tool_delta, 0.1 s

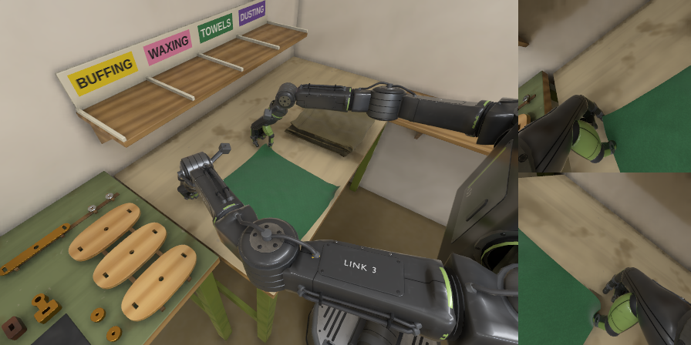R 17 644 740, 11 97 -22, -85 21 48, 24, tips 15 20 124, 15 75 125, 6 43 74, -10 40 65, -21 40 57. L -164 641 490, 25 97 -3, 73 -21 -65, 24, tips 15 -20 124, 15 -74 125, 7 -45 73, -10 -40 63, -21 -39 59. Base. Camera 664, 0 73 68, 100 0 0

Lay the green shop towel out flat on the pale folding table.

R500500499t500499500i500499500m500500500r500500501l500500502 L500500500500500500501t500501500i500500500m500501502r500500502l500500500
